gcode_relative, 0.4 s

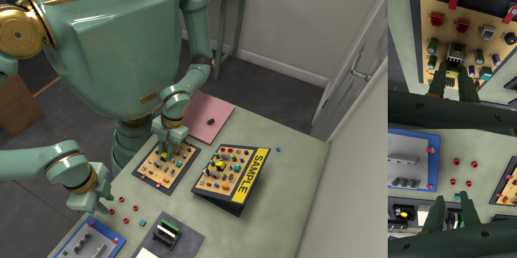R 345 -273 923, 13 12 -99, -67 74 0, 26. L 266 -34 837, 13 -35 -93, 94 34 0, 20. Base. Camera 694 -275 1585, -47 40 -79, 64 77 1

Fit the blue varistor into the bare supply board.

T2 G91 G1 X-0.6 Y-0.9 Z0.7 A0.0 B0.0 C0.0 S35.1
